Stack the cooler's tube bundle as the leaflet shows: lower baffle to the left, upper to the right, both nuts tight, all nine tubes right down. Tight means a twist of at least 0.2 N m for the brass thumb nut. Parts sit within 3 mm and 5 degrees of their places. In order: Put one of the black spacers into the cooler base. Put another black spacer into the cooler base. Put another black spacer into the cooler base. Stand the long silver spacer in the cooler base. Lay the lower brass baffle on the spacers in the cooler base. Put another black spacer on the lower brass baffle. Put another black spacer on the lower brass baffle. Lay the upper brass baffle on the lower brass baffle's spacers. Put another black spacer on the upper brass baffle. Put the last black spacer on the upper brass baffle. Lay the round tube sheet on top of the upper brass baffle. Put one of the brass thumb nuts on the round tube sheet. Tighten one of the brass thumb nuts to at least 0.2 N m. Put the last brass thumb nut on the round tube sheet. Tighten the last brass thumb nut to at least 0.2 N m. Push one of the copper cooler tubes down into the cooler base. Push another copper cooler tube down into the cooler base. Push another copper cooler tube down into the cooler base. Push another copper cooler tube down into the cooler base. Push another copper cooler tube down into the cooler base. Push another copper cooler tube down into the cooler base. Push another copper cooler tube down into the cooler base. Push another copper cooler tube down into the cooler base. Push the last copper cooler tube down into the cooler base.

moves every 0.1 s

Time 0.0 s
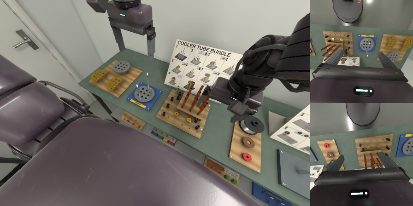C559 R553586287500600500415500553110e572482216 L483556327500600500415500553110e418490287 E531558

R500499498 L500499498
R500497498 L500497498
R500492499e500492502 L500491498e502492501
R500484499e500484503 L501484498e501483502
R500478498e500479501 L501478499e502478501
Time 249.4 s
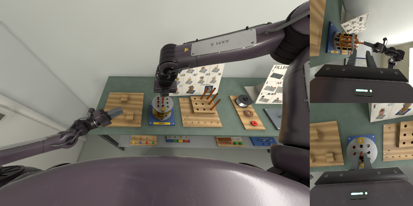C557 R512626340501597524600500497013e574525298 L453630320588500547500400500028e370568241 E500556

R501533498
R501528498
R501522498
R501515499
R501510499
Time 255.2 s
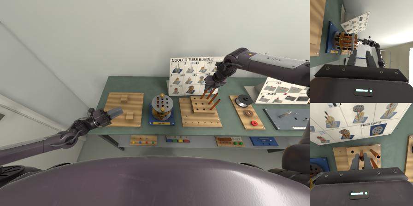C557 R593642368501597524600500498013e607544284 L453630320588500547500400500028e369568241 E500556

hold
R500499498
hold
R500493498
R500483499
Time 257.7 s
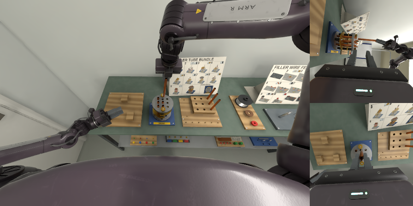C557 R513600348501597524600499498013e575516294 L453630320588500547500400500028e370568241 E500556

R498513498
R503508499
R503502499
hold
hold
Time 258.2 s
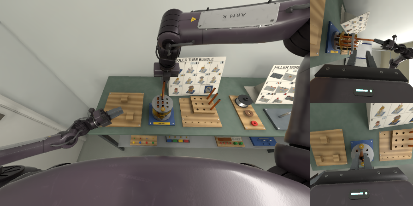C557 R512605347501597524600500498013e574518295 L453630320588500547500400500028e369568241 E500556

hold
hold
hold
hold
R503499499
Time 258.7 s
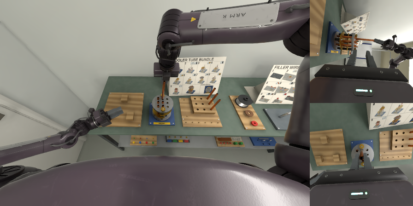C557 R513605347501597524600500498013e575518295 L453630320588500547500400500028e370568241 E500556

hold
hold
hold
R501502498
R501505498
R501506498
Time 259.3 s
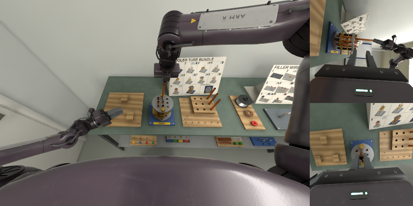C557 R513606347501597524600500498013e575519295 L453630320588500547500400500028e370568241 E500556

R501505498
R501503499
hold
hold
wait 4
R500499498
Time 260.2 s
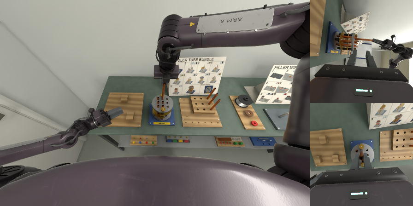C557 R513608347501597524600500498013e575520296 L453630320588500547500400500028e370568241 E500556

hold
hold
R501499499
R501500499
R501509499
R501519499
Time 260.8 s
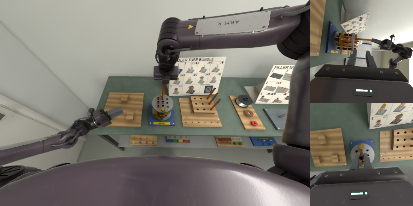C557 R512611347501597524600500498013e574521296 L453630320588500547500400500028e370568241 E500556

R502529498
R502536499
R501539499
R501538499e493518508
R501533498
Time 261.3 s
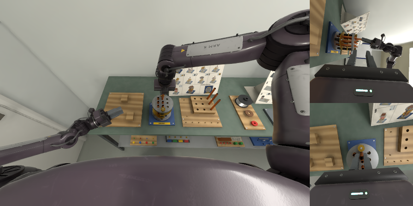C557 R513631347501597524600500498013e573530300 L453630320588500547500400500028e370568241 E500556

R501528498
R502521498
R501515499
R501510499
R501507499500500500510
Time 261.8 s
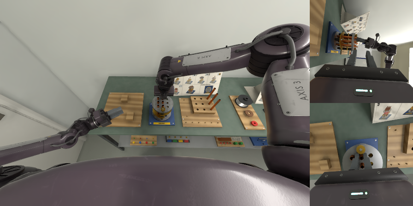C557 R513641347501597524600500498013e571537303 L453630320588500547500400500028e370568241 E500556

R501503499500500500506
hold
hold
hold
hold
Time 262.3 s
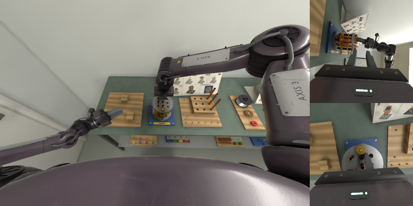C557 R513641347501597524600500498019e571537303 L453630320588500547500400500028e370568241 E500556

hold
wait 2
R501489498
R504479498500500500511
R517478499
R531482497
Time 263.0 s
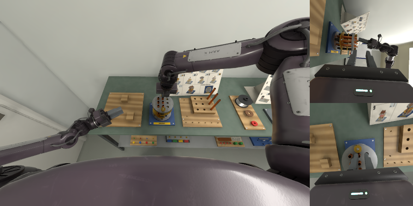C557 R518634347501597524600499498019e575534301 L453630320588500547500400500028e370568241 E500556

R543489497e534490486
R550495497e536495484
R551499497e536498482
R550500497e538505480
R549500497e539511478
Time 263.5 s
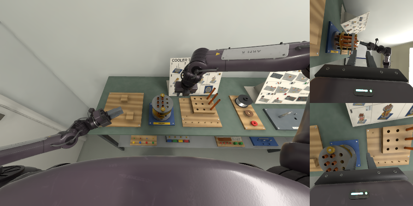C557 R544632346501597524600500498030e595532291 L453630320588500547500400500028e370568241 E500556

R551501497e536511476
R551500497e534513474
R551500497
R551500497
R550500497501500500500e525514472
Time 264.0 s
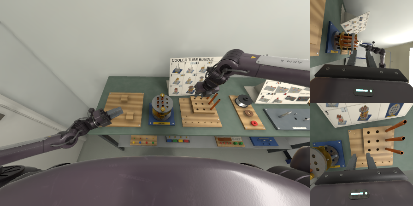C557 R569632344501597524600500498030e613538276 L453630320588500547500400500028e369568241 E500556

R550500497
R551500497
R550500498
R548500497
R539500497e508509485
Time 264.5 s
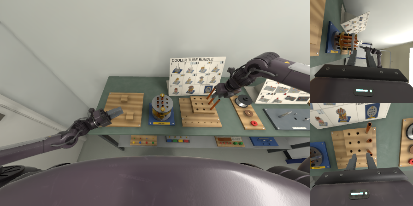C557 R598633343500597524600500498030e623544261 L453630320588500547500400500028e369568242 E500556

R529500498
R518500498
R507498499
R501498499
hold
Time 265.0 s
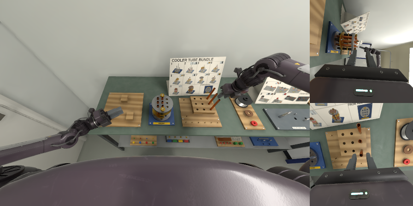C557 R605633343500597524600500498030e625546257 L453630320588500547500400500028e369568242 E500556

hold
hold
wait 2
R498500499
hold
hold
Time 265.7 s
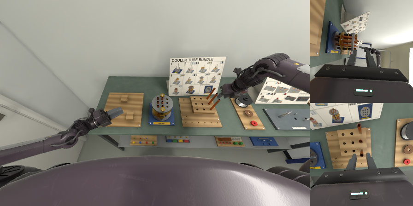C557 R605633343501597524600500498030e625546257 L453630320588500547500400500028e369568242 E500556

hold
R500506498
R500513498
R500516499
R500515499500500500478
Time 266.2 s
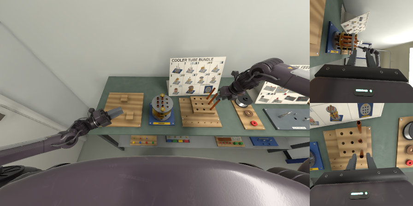C557 R604639343501597524600500498030e624547258 L453630320588500547500400500028e369568242 E500556

R500512498
R500507499
R500503499
hold
hold
R500501498500500500495
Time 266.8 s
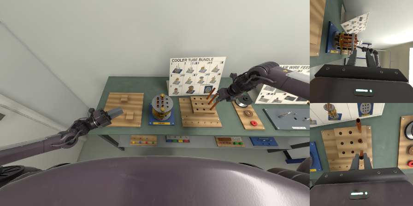C557 R605642343501597525600500498013e624548259 L453630320588500547500400500028e369568242 E500556

hold
hold
R500490498
R500478499
R500466499
R497460498
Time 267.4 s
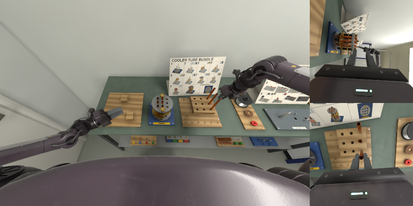C557 R605633343501597524600500498013e625546257 L453630320588500547500400500028e369568241 E500556

R484462496
R469468495
R459476495e493487513
R453482494
R452485493
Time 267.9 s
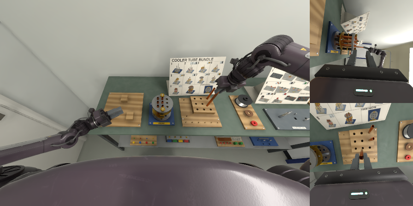C557 R588618341501597524600500498013e623541260 L453630320588500547500400500028e369568242 E500556

R452486492
R451486492e484483523
R451487492e480477524
R452487493e477475524
R452487493e474475523
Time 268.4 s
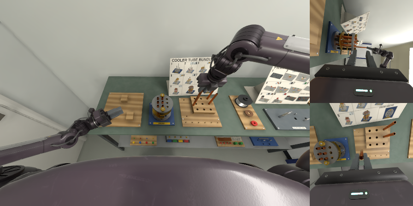C557 R561610338501597525600500498013e614531272 L453630320588500547500400500028e369568242 E500556

R452487492e471474522
R452487492e467474521
R452487492e466479521
R452488492e465483520
R453489493500500501500e461480516
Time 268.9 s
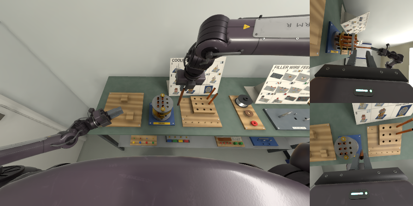C557 R534604334501597525600499498013e596518284 L453630320588500547500400500028e370568241 E500556

R457491493e462482513
R471499494
R486506496
R497506498
R501502499
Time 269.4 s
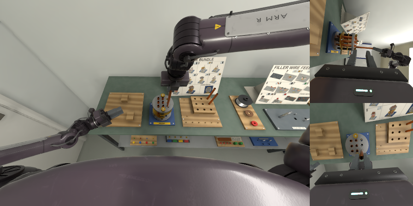C557 R520604332500597524600500498013e585514288 L453630320588500547500400500028e370568241 E500556

R501500499
hold
hold
hold
hold
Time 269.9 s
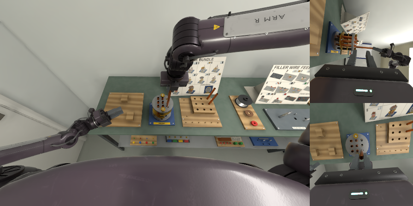C557 R519604332500597524600500498013e585514289 L453630320588500547500400500028e370568241 E500556

hold
R503499499
R503499499
hold
hold
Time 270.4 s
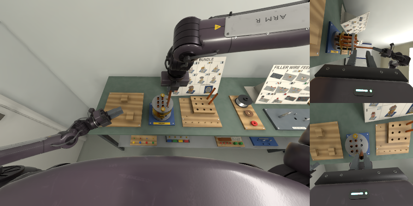C557 R520604332500597524600500498013e585514288 L453630320588500547500400500028e370568241 E500556

R501502498
R502505498
R502507498
R501506498
hold
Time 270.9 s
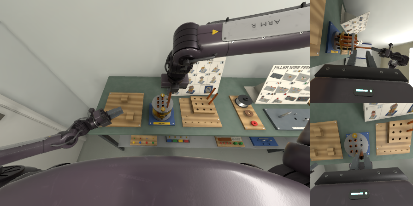C557 R520607332500597524600500498013e585516289 L453630320588500547500400500028e370568241 E500556

hold
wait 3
R501499499
R500499499
hold
hold
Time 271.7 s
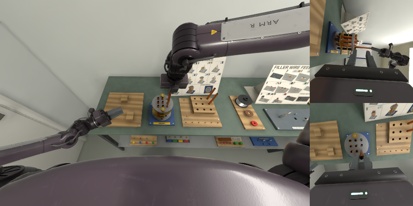C557 R520607332501597524600500498013e585516290 L453630320588500547500400500028e370568241 E500556

hold
R501509498
R501520499
R502530499
R502536499e494516511
